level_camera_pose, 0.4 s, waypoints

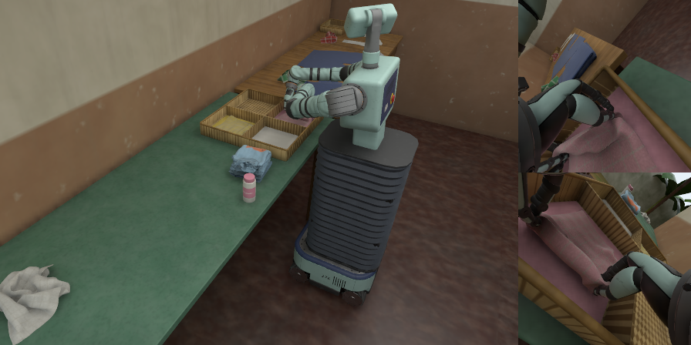R 184 983 1912, 0 100 0, -47 0 -88, 0, tips 11 29 105, 18 40 105, 4 42 106. L 310 979 1844, 0 100 0, -47 0 -88, 0, tips 13 -34 104, 18 -44 104, 3 -38 105. Base. Camera 1016, 1 60 80, 100 -2 0
R546746728500600500453500412000t500500500i500500500m500500500 L577745711500600500453500412000t500500500i500500500m500500500 B500500500

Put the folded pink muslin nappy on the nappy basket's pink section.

R546747729500600500453500412000t506533484i497481490m500488493 L578746712500600500453500412000t504473486i498516491m502510494
